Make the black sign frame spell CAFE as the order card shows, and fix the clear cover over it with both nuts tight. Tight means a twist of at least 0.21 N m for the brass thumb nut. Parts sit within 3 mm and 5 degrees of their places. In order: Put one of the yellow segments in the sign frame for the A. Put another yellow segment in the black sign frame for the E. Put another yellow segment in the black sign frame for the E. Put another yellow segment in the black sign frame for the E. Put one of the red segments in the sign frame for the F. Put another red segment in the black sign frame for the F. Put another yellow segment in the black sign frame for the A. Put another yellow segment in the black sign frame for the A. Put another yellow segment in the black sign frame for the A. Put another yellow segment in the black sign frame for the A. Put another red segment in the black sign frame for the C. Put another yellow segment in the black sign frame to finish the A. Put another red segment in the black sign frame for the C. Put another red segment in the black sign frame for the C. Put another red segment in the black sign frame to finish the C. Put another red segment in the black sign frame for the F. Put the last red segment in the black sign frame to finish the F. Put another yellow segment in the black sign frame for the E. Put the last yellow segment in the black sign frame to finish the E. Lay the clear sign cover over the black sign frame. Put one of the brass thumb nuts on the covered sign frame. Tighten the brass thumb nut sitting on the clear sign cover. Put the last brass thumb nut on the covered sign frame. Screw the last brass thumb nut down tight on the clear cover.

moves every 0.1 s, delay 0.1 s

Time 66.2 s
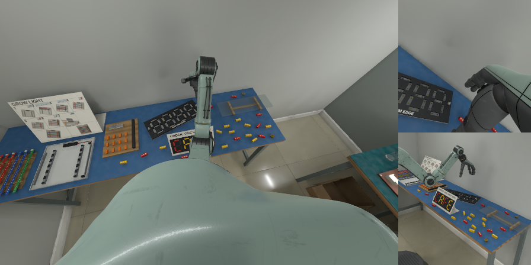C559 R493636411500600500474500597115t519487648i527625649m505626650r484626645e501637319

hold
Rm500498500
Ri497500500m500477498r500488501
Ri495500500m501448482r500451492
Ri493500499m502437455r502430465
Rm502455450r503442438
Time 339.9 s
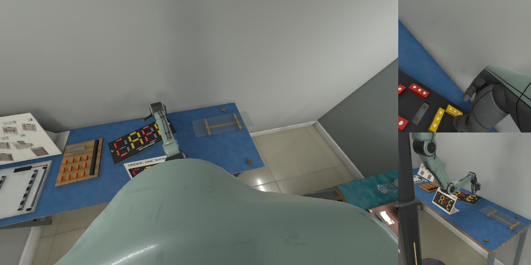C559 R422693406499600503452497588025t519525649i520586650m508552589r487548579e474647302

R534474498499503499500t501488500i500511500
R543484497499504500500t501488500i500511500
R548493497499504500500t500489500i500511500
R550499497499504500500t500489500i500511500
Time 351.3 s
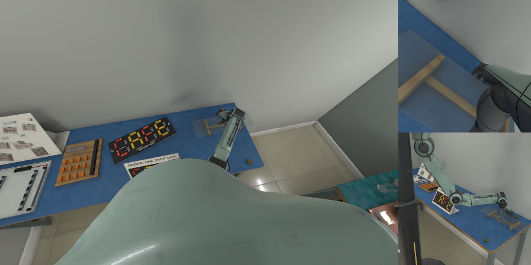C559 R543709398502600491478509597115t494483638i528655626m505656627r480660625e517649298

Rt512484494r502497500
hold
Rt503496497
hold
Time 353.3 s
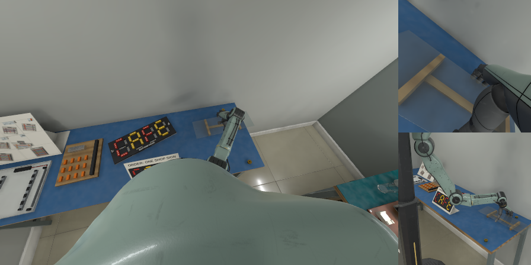C559 R543709397503599488479512597115t520480642i527647631m505647632r484649629e517649298

Ri500494503m500498501r500498501
Rt500508503m500497502r500497501
Ri500493504
Rt499510503m500496502r500498501
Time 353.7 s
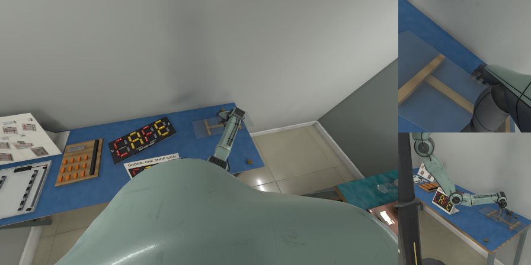C559 R543709397503599488479512597115t520482643i527647631m505647632r484648629e516649298

Ri500493504m500496502r500499501
Ri500493504
R500499500t500510503m500496502r500498501
Rt500511503i500492504
R500498500i500492504m500496502
R500496500r500498501
R500495500t500512504i500492505m500496502
R500494500m500496502
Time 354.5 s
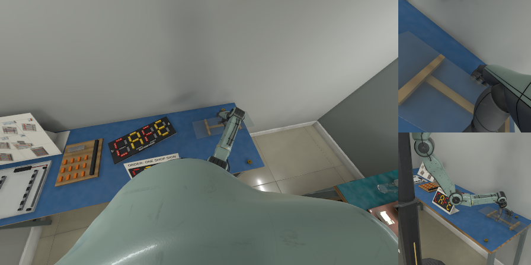C559 R543708397503599488479512597115t520482643i527645633m505645634r484647630e516649298

R500495500t500513504
R500497500t500512503i500493503m500496502
Rt500509502i500494503
R500500499t500507502i500494503m500497502
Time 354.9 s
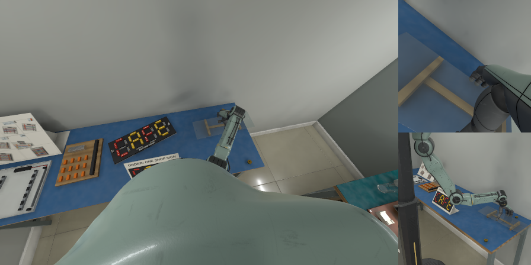C559 R543706397503599488479513597115t520491646i527640636m505641636r484646630e517649299

Rt500507501i500494503
Rt500507501i500494503m500497502
Rt501508501i500494503m500497502
R500501500t499502501i500497501m500499500r500501500
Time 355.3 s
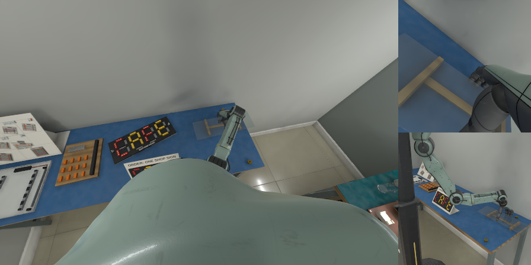C559 R543705397503599487479513597115t519495646i527638638m505639638r484646630e517649299

Rt497485497i500506496m500508495r500505497
Rt497468487i500516490m500516490r500509493
Rt501465481i500518488m500515490r500509493
Rt502477484m500510493r500505495
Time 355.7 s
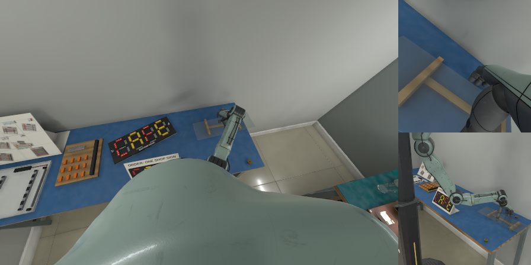C559 R543706397503599488479513597115t517472640i527648632m505649632r484653626e517649298

R500500500500500500500t502490490
hold
hold
hold
hold
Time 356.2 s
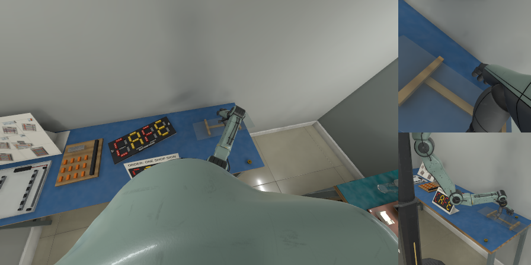C559 R543706397503599488479513597115t519456626i527655626m505656627r484656622e517649298

R501501498501499500500
R502503496502498501500
R503505494502498501500
R504505493503498501500
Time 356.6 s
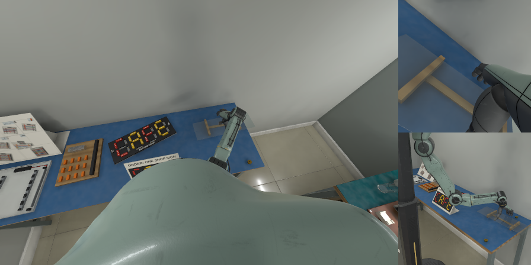C559 R543707396502599490477511597115t519456626i527655626m505656627r484656622e517649297

R504506493503498501500
R503507494502499500500
R502505496502499500500
R501503498
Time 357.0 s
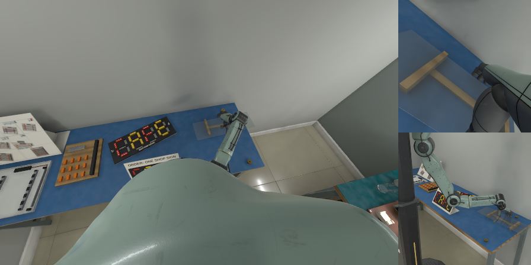C559 R545709394502600494474506596115t519456626i527655626m505656627r484656622e517651293

R500502499
hold
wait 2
Rt500504503i500496504m500496504r500497504
Rt500506504i500495505m500495505r500495505
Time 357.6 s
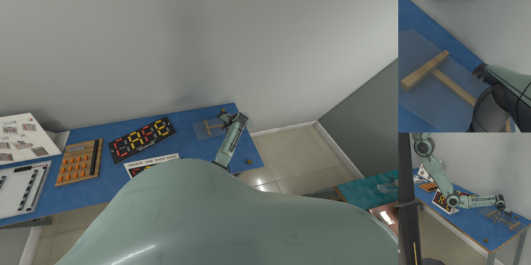C559 R545710393502600494474506596115t519456626i527655626m505656627r484656622e517651293

Ri500500501m500494505r500495505
Rt500504504i500501499m500494505r500494505
Rt500504505m500499500r500495505
Rr500500499
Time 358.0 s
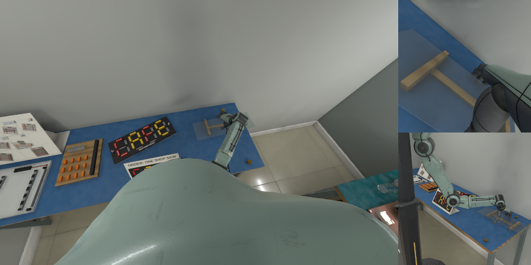C559 R545710393502600494474506596115t519463631i527654628m505649634r484650629e517651293

Rt500504504i500500499r500502498
hold
Rt500503502
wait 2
Ri500501500
Rt500499498i500499500r500499500
Rt500508503i500494503m500496501r500498501
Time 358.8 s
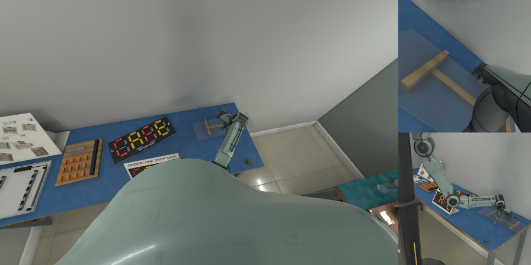C559 R545710393502600494474506596115t519468636i527655627m505650632r484651628e517651293

Rt500498499i500497503m500497503r500497503
Rt500499500i500498504m500501500r500496504
Ri500499503r500495504
Ri500496504r500500499
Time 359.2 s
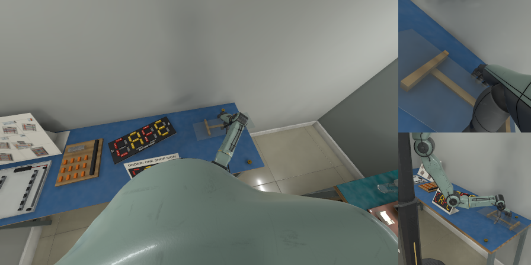C559 R545710393502600494474506596115t519468636i527651631m505650632r484648631e517651293

Ri500494505
Ri500499501
Rt500502501i500496502m500498501
Rt500513506i500490504m500494502r500499501
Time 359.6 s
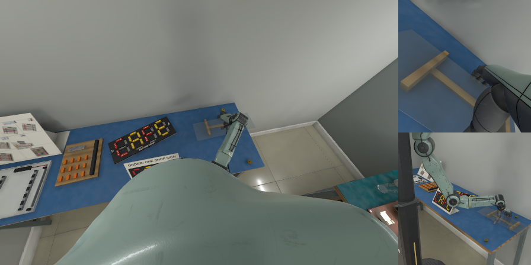C559 R545710393502600495474506596115t519469637i527649633m505650632r484649629e517651293

Rt501525510i499483507m500491503r500497502
Rt501525510i499484507m500492503r500497502
Rt501523509i499484507r500497502
Rr500497501
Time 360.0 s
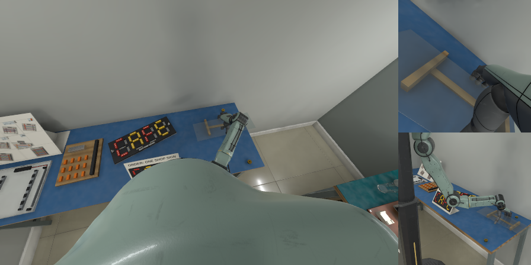C559 R545710393502600494474506596115t519477641i527645634m505643635r484646631e517651293

Rt501521508i499483508m500496502r500497501
Rt500522507i499482508m500495502
Rt500523507i499481508m500494502r500499501
hold
Rt500523507i500480509m500494503r500498501
hold
R500500499
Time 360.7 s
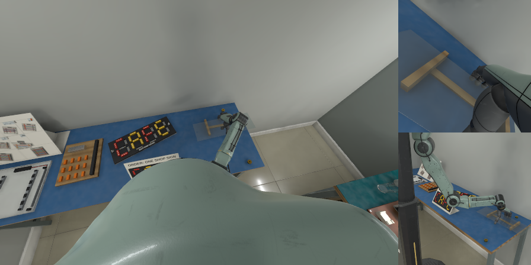C559 R545710393502600494474506596115t520478642i527645635m505642636r484645632e517651293

R500499499500499500500
R500498500
R500497500
R500495500i499480507m500495501r500498502
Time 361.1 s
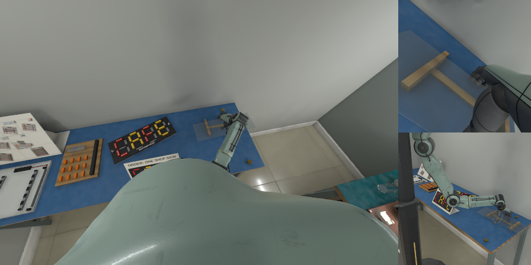C559 R545709393501600494474506596115t520478642i527644636m505642637r484644632e517651293

R500495500t500523506i499479508m500494502
R500495500
R500496500t500523506i499482507r500497502
Rt501524506i499482506r500498501
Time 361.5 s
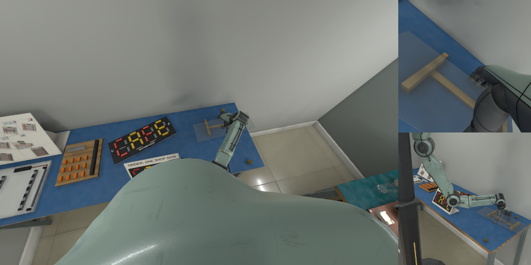C559 R545706394502600494474506596115t519484643i527637639m505638638r484643634e517651293

Rt502521504i500488504m500497502r500498501
Rt502519503i500488504m500497502
Rt502518502i500488504m500497502r500499501
Rt501518502i499488505m500497502
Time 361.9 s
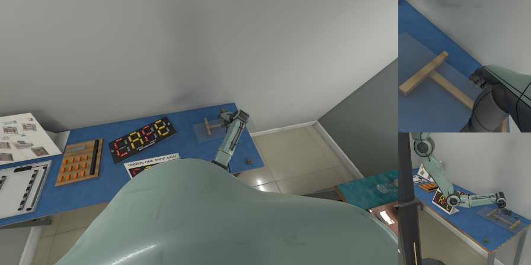C559 R545705394502600494474507596115t519495647i527631642m505634640r484640635e517651294

R500506499t502512502i500492503m500500501r500501500
R500503500t503491500i500506497m500510495r500508495
R500500500t505468488i500518488m500515491r500509493
R500498500t500460479i500523484m500519488r500513489
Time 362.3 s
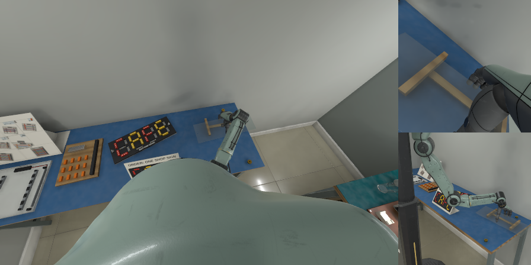C559 R545705394502600493474507596115t520496648i527631642m505635640r484642634e517651294

R500497500t497468476i500517487m500514490
Rt496488487i500508494r500506494
hold
Rt501500500r500501499
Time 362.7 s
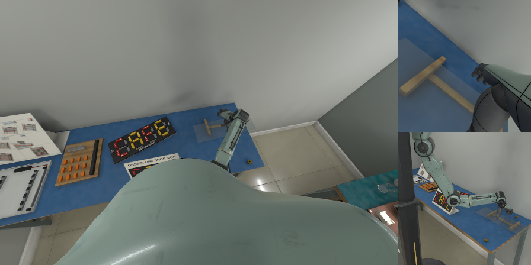C559 R545704394502600494474506596115t519456626i527655626m505655627r484656623e517651294

Rt501500500
R500501500501500500500
R501504499502501501500
R501508498503501501500
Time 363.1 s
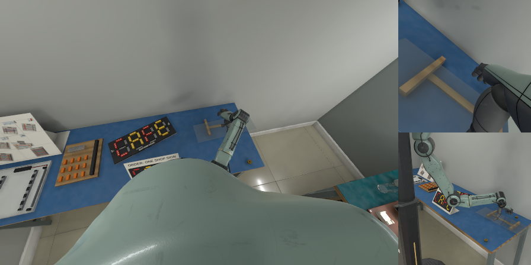C559 R545704394502600495474505596115t520456626i527655626m505655627r484656622e517651293

R501510498504500501500
R501510499504500501500
R500509500503501501500
R500507503
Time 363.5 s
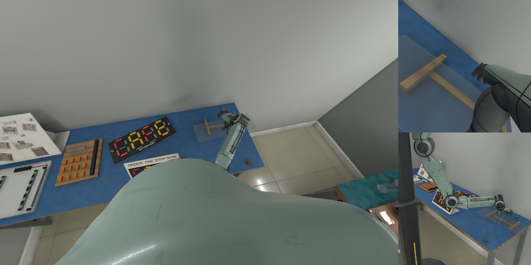C559 R545708394500600500474500597115t520456626i527655626m505655627r484656622e517652291

R499504508501500500500
R497501511
R497500511
R497500510
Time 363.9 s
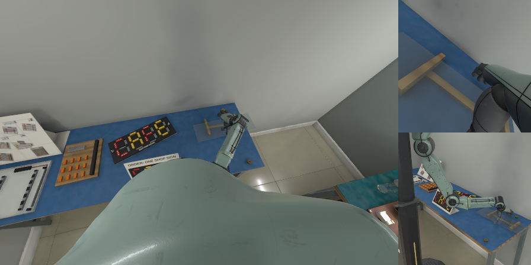C559 R545710397499600502475498597115t520456625i527655626m505655627r484656622e517652292

R496500510
R497500511
R498501510
R498501508
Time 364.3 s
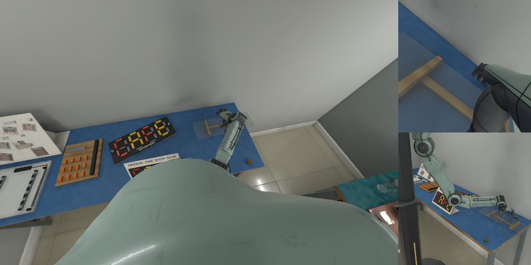C559 R543710402499600501475498597115t520456625i527655626m505655627r484656622e518649297

R498500506
R498500504
hold
hold
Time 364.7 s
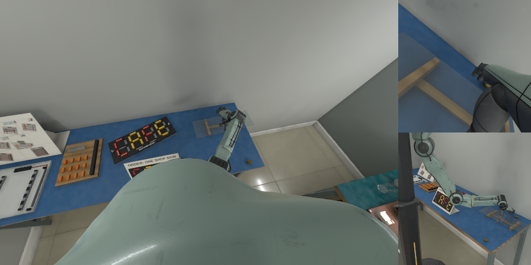C559 R543710404499600501475498597115t520456625i527655626m505655627r484656622e518649298

hold
R501501496
R502501493t500501501
R502500491
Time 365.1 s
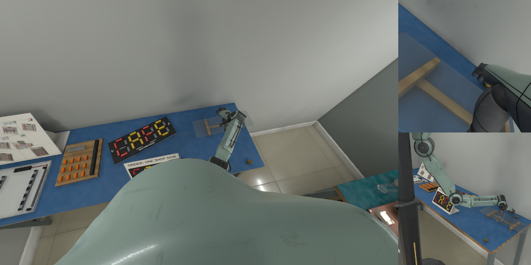C559 R543710403499600502475498597115t520456626i527655626m505655627r484656622e518649297

R502499491
R502500492
R502501494t500500499
hold
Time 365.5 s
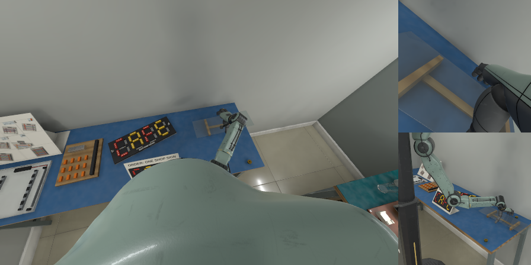C559 R544710399499600502475498597115t519457626i527655626m505655627r484656622e517651294

hold
hold
Rt501504503i500496504m500497504r500497504
Rt501505504i500495505m500495505r500495505
Rt501505505i500495505m500495505r500495505
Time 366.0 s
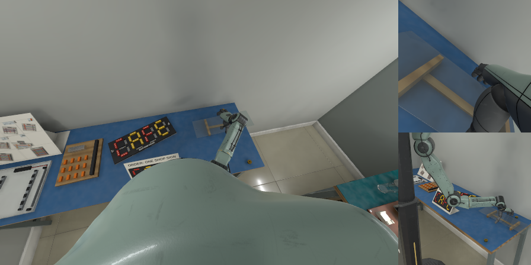C559 R544710399499600502475498597115t519460629i527652629m505653630r484654625e517651294

Rt500504505i500495505m500495505r500494505
Rt500503505i500495505m500495505r500495505
Rt500504504i500499500m500495505r500495504
Rm500500499r500495504
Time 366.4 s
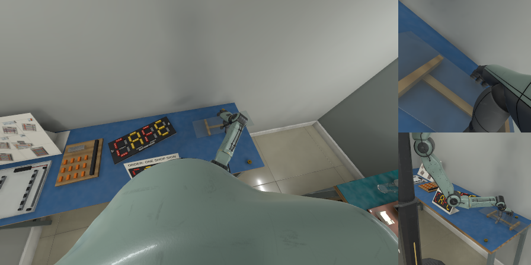C559 R544710399499600502475498597115t519465635i527648633m505647636r484647631e517651294

Rt500503502i500501498r500497502
Rr499500500
Rt500502501r500500499
Rt500502500
hold
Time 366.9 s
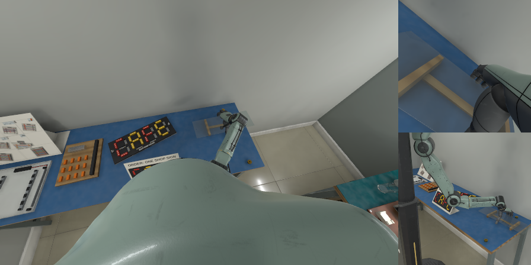C559 R544710399499600502475498597115t520469637i527649631m505649634r484647631e517651294

Rr500500501
Rt500501501r500500501
Rt500500501
Rr500499500
Rt500499500i500501500r500498501
Rt500507503i500494503m500496501r500497502
Rt501520509i500487506m500492503r500495502
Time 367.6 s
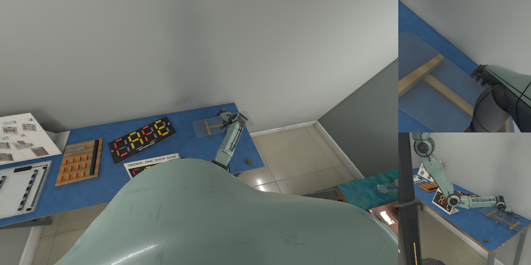C559 R544710399499600502475498597115t520469637i527650631m505649634r484647632e517651294

Rt501531511i499482507m500490503r500494503
Ri499484507m500491503r500494503
hold
Ri500484507m500491503r500494503
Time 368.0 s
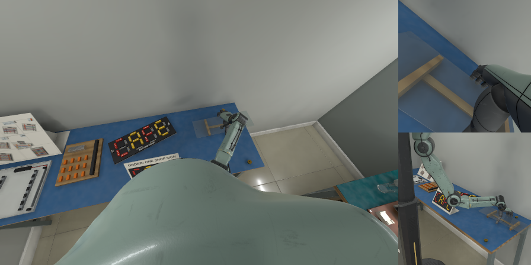C559 R544710399500600502475498597115t521477641i527646633m505646635r484645633e517651294

Rt500526508m500490503
Ri500483507r501493503
hold
hold
hold
Rt499524507
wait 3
Rt499522507r500492503
hold
R500500499
hold
R500499499
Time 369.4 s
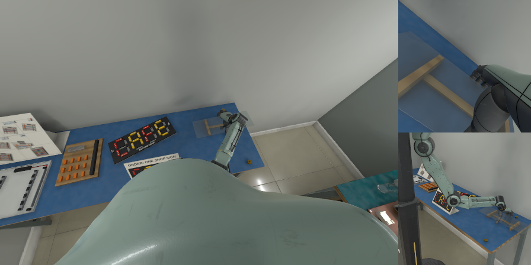C559 R544710399499600502475498597115t520477641i527645634m505645635r484645633e517651294

hold
R500499500
R500498501
hold
R500498500t498523508m501490503r501494503
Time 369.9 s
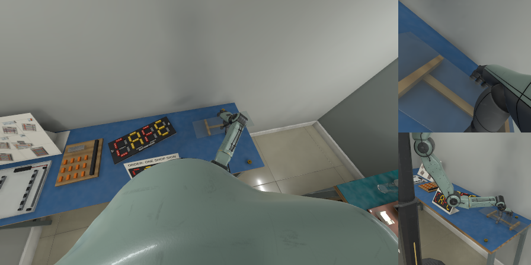C559 R544710399499600502475498597115t520477641i527645634m505645635r484644633e517651294

hold
R500498500
hold
Rt499523507m500491503r500493503
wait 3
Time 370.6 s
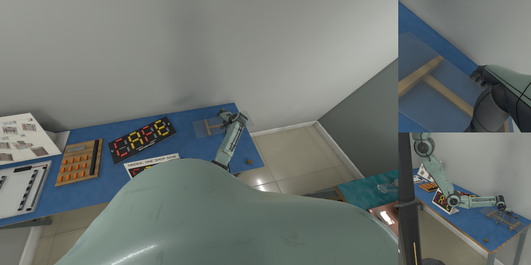C559 R544709399499600502475498597115t519476641i527644635m505644636r484643634e517651294

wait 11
Rt499522507r500493503
hold
hold
hold
hold
hold
hold
hold
hold
R500498500
hold
R500497500
R500497500
Rt500525507i500483507m500490504r501493503
R500498500
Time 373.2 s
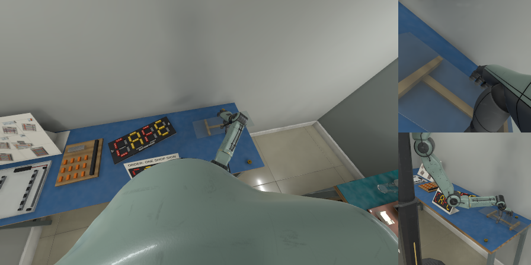C559 R544709399499600502475498597115t519477641i527643635m505643636r484643634e517651294

R500497500
hold
hold
hold
R500500500
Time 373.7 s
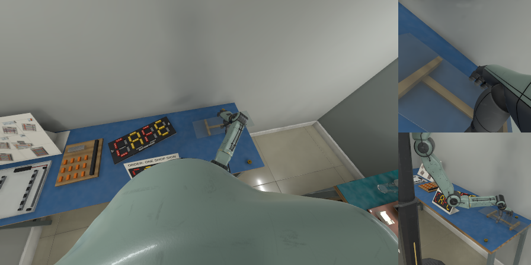C559 R544708399499600502475498597115t520477641i527642636m505643638r484642635e517651294

R500501500501500500500
R500501499502500501500
R499501499503500501500
R499502499503500500500
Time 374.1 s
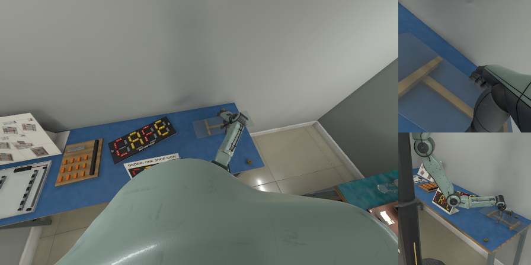C559 R544709399499600503475497597115t520477640i527642636m505642638r484642635e517651293

R500504499503500501500
R500505499503500501500t499526508r500493503
R500506499503500501500
R499507499504500501500
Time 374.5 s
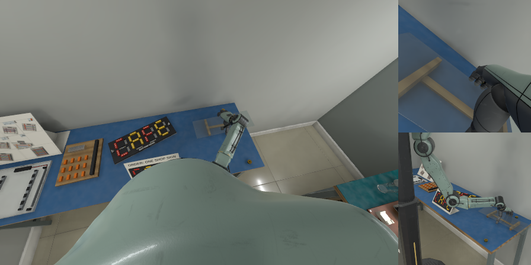C559 R544709399498600507475493597115t520476640i527642636m505642638r484642635e517652292

R499508499504500501500
hold
hold
hold
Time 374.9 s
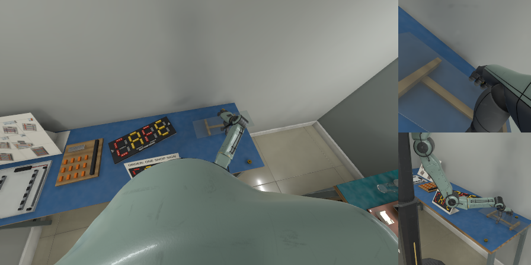C559 R544709400498600509475491596115t520476640i527642636m505642638r484642635e517652292

R499509499
R500510499
R500511499t499528509i499485506m500492502
R499511499
R499512499
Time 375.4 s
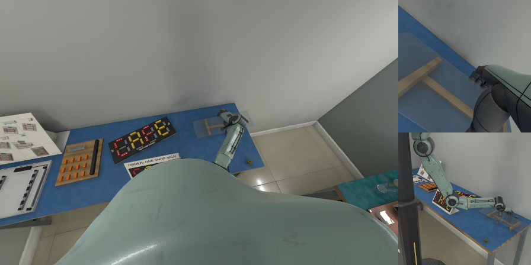C559 R544709400498600508475492596115t520476640i527642636m505642638r484642635e517652292

R499512498
Rt502532509i500484506m500491502r500495502
R499511499
hold
hold
